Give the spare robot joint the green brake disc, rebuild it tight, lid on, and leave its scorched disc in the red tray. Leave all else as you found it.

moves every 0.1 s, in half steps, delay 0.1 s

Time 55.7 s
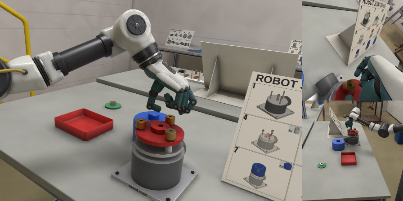C520 R516557388499600500599501484026t517518608i516575608m507544574r490540566l479539559e419533365

Rt501505497i501496498m500500499r500500499l500500499
Rt500503499i500498500m499500500r500499500l501500500
Ri500498500r500500499
Ri500500501m500500501r500500501l500500501
Ri500498500r500501500
Rt501501500i500501500r500500501
hold
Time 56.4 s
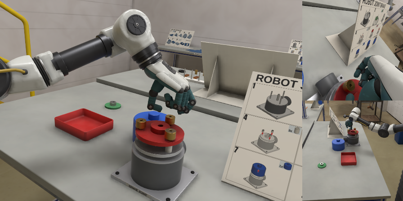C520 R516557388499600500599501484023t516520606i517572608m506544574r490540566l479539560e419533365

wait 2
R498498496
R499502494
R501506494
R500508496500502498500
R498508498
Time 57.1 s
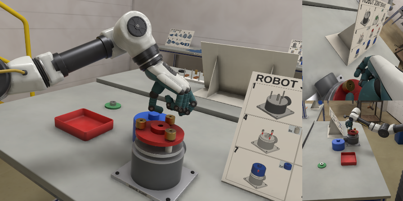C520 R516558388499600500599501484023t517521606i517573608m506544574r490540566l479539560e419533364

R498508498
R498508500
R496508500
R494508501
R496504500
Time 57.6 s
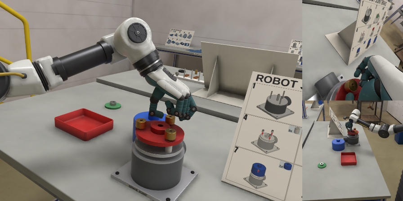C520 R517561388500600500599500483023t517521606i517573608m506544574r490540566l479539560e419535364

R496502498
R496498498
hold
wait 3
R496498500
R496500500
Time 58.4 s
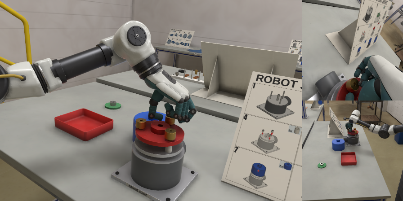C520 R516562388500600500599500483023t517521606i517573608m506544574r490540566l479539560e418535364

R494502503
hold
hold
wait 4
Rt501510500i501491500
Rt500502499i500498499m500500499r500500499l501500499
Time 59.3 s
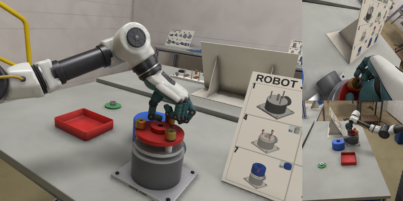C520 R516563388500600500599500483022t517521606i517573608m506544574r490540567l478539560e418536364

Rt500501500i500498500m500499500
Rt500501500i501495500m500499500
Rt500502500i500496500m500500501
Rt500503500i500495500l500500501
Rt500504500i500497500m500501500
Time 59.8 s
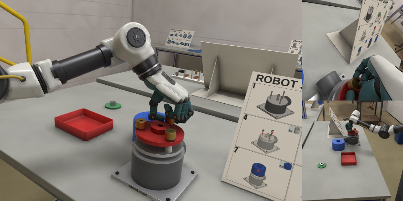C520 R516563388500600500599500483013t517527606i517566608m506543574r490540566l479539559e418536364

hold
hold
R494498501t500500499i500498499l500500499
Rt500501500
Rt500500499
Rt500503499i501495499m500499497r500501498l501500498
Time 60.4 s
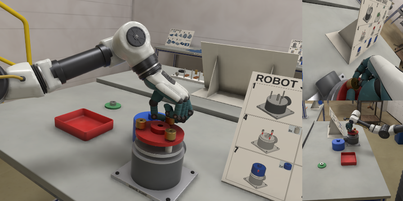C520 R516563388500600500598500483011t517529606i518564608m507544575r490540566l478539559e418536364

Rr500500497l501501497
Rm500500497
Rt500503499m500500497r500500497l501501498
Rm500500497r500500497l501501498
Rm500500497l500500498
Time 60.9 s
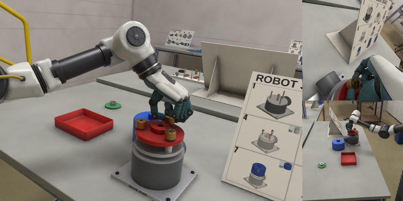C520 R516562388500600500598500483009t518530606i518564608m507544571r491540562l479540556e418536364

Ri501494498m500500497r499500497l500500498
Rm500500497l500500498
Rm500500497r500501498
Rl500501498
Rm500501498r500501499
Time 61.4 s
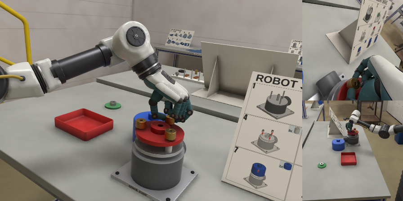C520 R516562388500600500598500483009t518530605i518564608m507544566r490541558l478541553e418536364

Rr499501499
Rr499501499l501500500
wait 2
Rt500503499
R496500500m500500499r500501499
Rl500500499
R496498500
R496498498m500500499
R498496498
Rl501501500
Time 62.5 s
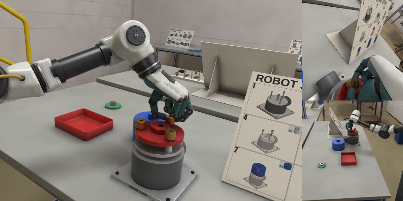C520 R516562388500600500598500483009t518531605i518564608m507545563r490543556l477541551e418536364

hold
R496498500i501494498
hold
R496498498
R496498498
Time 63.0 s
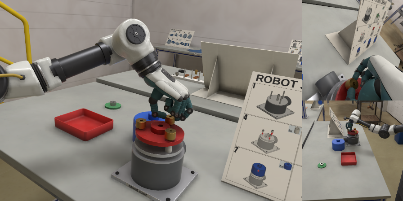C520 R516561388500600500598500483009t518531605i518564608m507545563r490543556l477542551e418535364

R496498498
R498498498
R498498498
hold
R496500498
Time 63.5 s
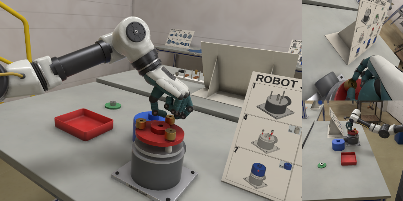C520 R516560387500600500599500483009t518531605i518564607m507545563r490543556l477542551e419535364

R496500498500500502500
R496500498
R498498498
R496496500
R494494501i500495499
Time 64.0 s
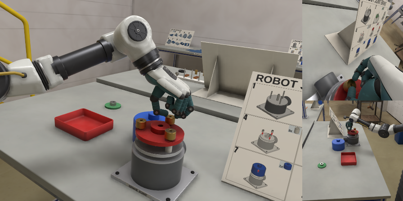C520 R517560387499600500599501483006t518533604i518562607m507545563r490543556l477542551e419534364

R494494501t500501500
Rt500501500r500501499
R496494498t500502500i501495498
Ri501494498
Rt500502500
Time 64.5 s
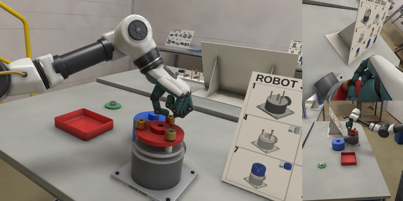C520 R516559387499600500599501483002t518535604i519558606m507545563r490544556l478542551e419534364

Rt500502500i500498500
Rt500502500i500498501
Rt500502500
Rt500502500i500498500
R496496500t500503500i500497500
Rt500497502i500502502
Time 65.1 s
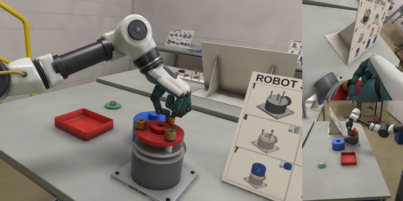C520 R516559387499600500599501483000t518538605i519554606m507545563r490544556l478542551e419534364

Rt500493506i498508508m500500501r500499500
Rt500481516i496523517m500499504r500499502l501499500
Rt500468518i496540517m500499506r500498505l501498502
Rt496458512i496542511m499500506r499499506l501498505
Rt498469503i500530500m499500506r499500507l501498506
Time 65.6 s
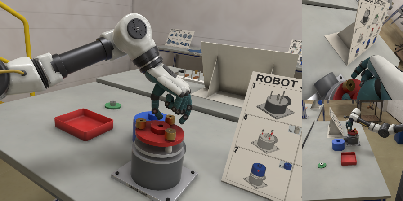C520 R516559387499600500599501483036t518513623i515584625m507544567r490542559l478541552e419534364

Rt499483499m500500506r500499505l501498506
Rt500493499l500499504
Rr500499502l500500502
Rm500500501
hold
hold
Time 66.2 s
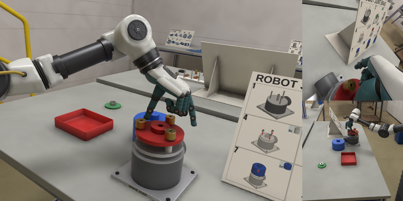C520 R517559387499600500599501483072t515488623i515605624m506544574r490541566l479539559e419534364

R496494502t500506501i500488502
R496494504t500511501i500482502
Rt500514501i500484501
Rt500513500i500488500
Rt500512500i500488500
Rt500513500i500488500
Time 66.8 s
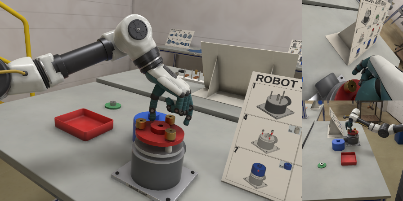C520 R517559388499600500599501483045t515504624i515585625m506544574r490541566l479539559e419534365

Rt500513500i500495500
Rt500510500i500495500
Rt500502500i500495500m500500499r500500499
Rt500501500i500497500m499500500r501500500
Rt500501500i500497500
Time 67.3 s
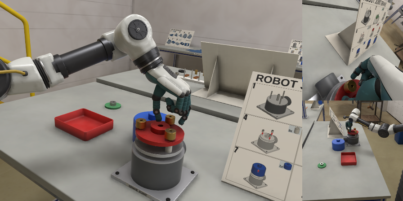C520 R517559388499600500599501483026t515518624i515573625m506544574r490541566l479539559e419534365

Rt500507499i500494499m500500498r500500498l500501498
Rt500502500i500501500m501500500r500500501l500501500
Rm500500501r500500501l500500501
hold
hold
hold
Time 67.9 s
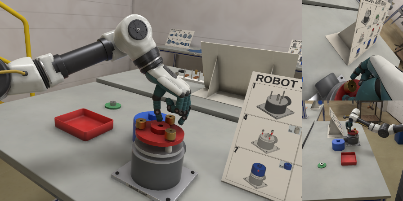C520 R517559388499600500599501483024t515520624i515573625m506544575r490541566l479539560e419534365

R494496501
R492494499
R490496499
hold
R494496499
R494494501
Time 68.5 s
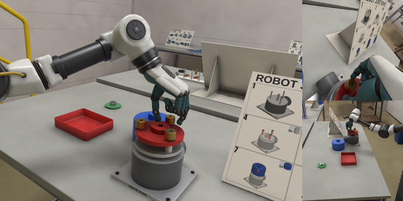C520 R516559388499600500599501483024t515520624i515574625m506544575r490541566l479539560e419535364

R492494501
R490496501
hold
R494496499
R494494501
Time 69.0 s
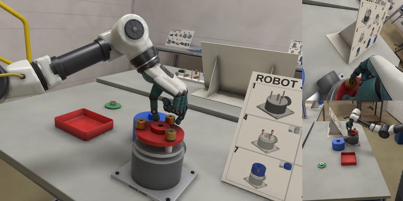C520 R515559388499600500599501483024t515520624i515574625m506544575r490541566l479539560e418536363

hold
R492496501
hold
R492496501
R492496501
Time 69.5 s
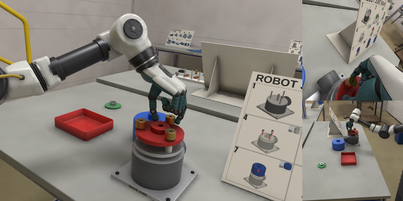C520 R514559388499600500598501483024t515520624i516575626m506544575r491540566l478539560e418536363

R490496501
R490496501
hold
hold
hold
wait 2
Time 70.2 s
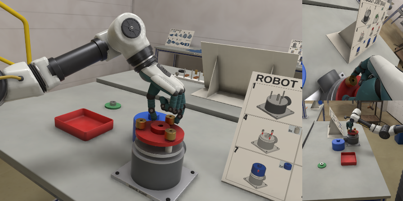C520 R513559388499600500598501483025t515520624i515577626m506544575r491540566l478539560e418537363

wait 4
R498498500
R502500500
R506500499
R506498499
R506496497
R506496495502500498500
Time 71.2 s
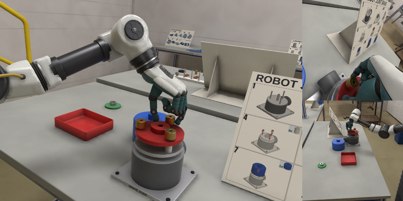C520 R515560389499600500599501483024t515520624i515574626m506544575r490540566l479539560e418536364

R505498493
R506498495
R502498498
hold
hold
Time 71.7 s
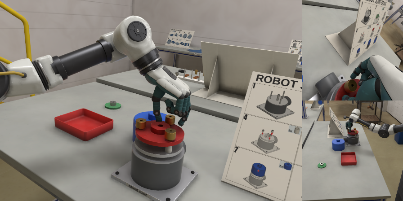C520 R516560388500600501599501483024t515520624i516574626m506543574r491540566l478539560e419534364

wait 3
Rt499505500i499495500
hold
Rt500505500i500495500
Rt500505500i500494500
Rt500504500i499494500
Rt500504500i499494500
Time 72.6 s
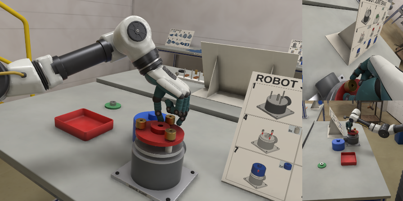C520 R516560388500600501599501483016t515525624i516569626m506543574r491540566l478539560e419534364

Rt500505500i500493500
Rt500505500i501493500
Rt500505500i501492500
Rt500506499i501491499
Rt500507500i501490499
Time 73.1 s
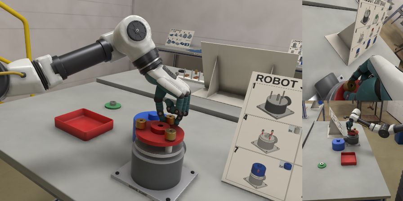C520 R517559388500600501598500483010t515529625i516562627m506544575r491540566l478539560e419534364

Rt500508499
Rt500505499
Rt501517495i503480494m500500498r500500498l501500498
Rt502527491i505470488m500500497r500500497l501500497
R496510502498498502500t502534487i506464483
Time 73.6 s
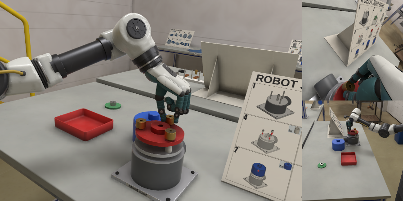C520 R517558387501600501598499483006t516530625i516558627m506544575r491541566l479539560e419534364

R496512502t502532487m500500497r499500497l501500497
Rm500500497r499500497
R498498500500500500500m500500497l501500498
Rm500500497r500500497l500500498
Rm500500497l500500498
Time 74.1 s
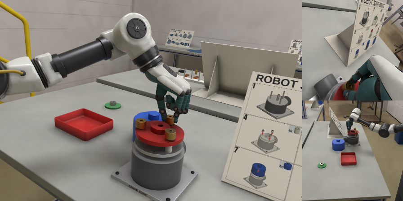C520 R517558387501600501599500483004t517532625i516557627m506545571r490540561l479539556e419534364

Rt502533486m500500497r500501497l500501498
Rm500500497r500501497l501501498
Rm500500497l501501498
Rm500500497r500501498
R498498500500500500500m500500497l500501499
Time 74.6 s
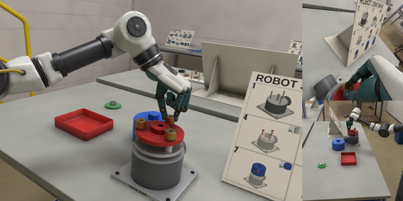C520 R517557387501600502599499483005t517531625i516556627m506546567r490541557l478540552e419533364

R498498500r499501499
Rm500499498r499501499l500501499
hold
hold
hold
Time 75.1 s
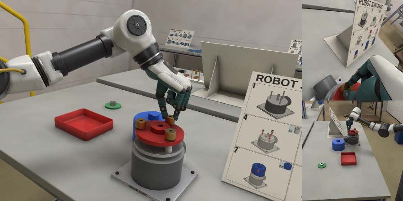C520 R517556387501600502598499483005t517531625i516556627m506545563r490543556l477541551e419533364

Rt503521491
Rt507512496i502491494
Rt505502501i500502501m501499501r500500501l501500501
Rt503485507i496520510m501499505r500499504l501499504
Rt502467510i494537513m500498506r501497507l501497506
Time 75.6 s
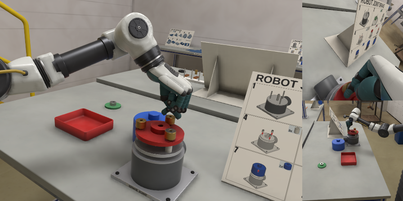C520 R518558388500600501599500483000t513561614i522525612m506545563r489543556l478541551e419533364

Rt501461510i494541513m500499509r500499506l501498506
Rt501469507i495537507m500498507r500499506l501499505
Ri497522503m500500505r500500504
Rt502492501
Rt503498500i500501500m500500501
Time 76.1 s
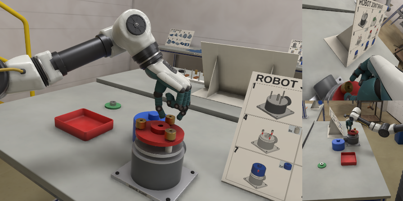C520 R517557387501600502599499483019t512524624i515570625m506544574r490540565l479539559e419533364

hold
hold
hold
hold
hold
